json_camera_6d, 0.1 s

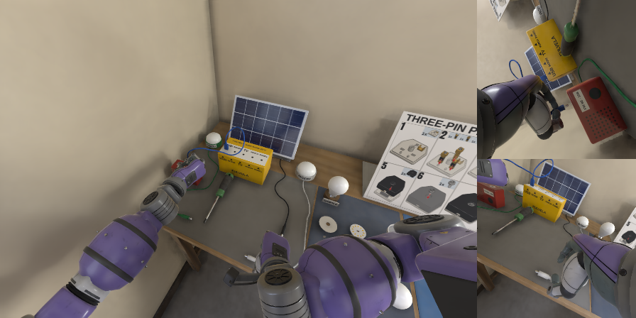R 56 254 493, -19 62 76, 39 -67 64, 15, tips 17 26 107, 17 69 108, 6 43 74, -10 41 66. L -171 2 652, -38 -51 77, -92 29 -26, 0, tips 18 -36 106, 19 -54 108, 6 -44 63, -10 -42 56. Base. Camera 575, 0 -69 -72
{"right": {"position": [0.056, 0.254, 0.493], "rotation": [-0.903, -0.414, 0.114, 0.386, -0.666, 0.638], "gripper": 0.015, "thumb": [0.017, 0.026, 0.107], "index": [0.017, 0.069, 0.108], "middle": [0.006, 0.043, 0.074], "ring": [-0.010, 0.041, 0.066]}, "left": {"position": [-0.171, 0.002, 0.652], "rotation": [0.093, 0.806, 0.584, -0.921, 0.293, -0.259], "gripper": 0.000, "thumb": [0.018, -0.036, 0.106], "index": [0.019, -0.054, 0.108], "middle": [0.006, -0.044, 0.063], "ring": [-0.010, -0.042, 0.056]}, "base": [0.000, 0.000, 0.000]}

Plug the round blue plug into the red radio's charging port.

{"right": {"position": [0.056, 0.254, 0.493], "rotation": [-0.903, -0.414, 0.114, 0.386, -0.667, 0.638], "gripper": 0.016, "thumb": [0.017, 0.026, 0.107], "index": [0.017, 0.069, 0.108], "middle": [0.006, 0.044, 0.074], "ring": [-0.010, 0.041, 0.066]}, "left": {"position": [-0.170, 0.005, 0.656], "rotation": [0.092, 0.806, 0.585, -0.920, 0.293, -0.258], "gripper": 0.000, "thumb": [0.020, -0.051, 0.098], "index": [0.022, -0.039, 0.098], "middle": [0.006, -0.045, 0.062], "ring": [-0.010, -0.043, 0.055]}, "base": [0.000, 0.000, 0.000]}
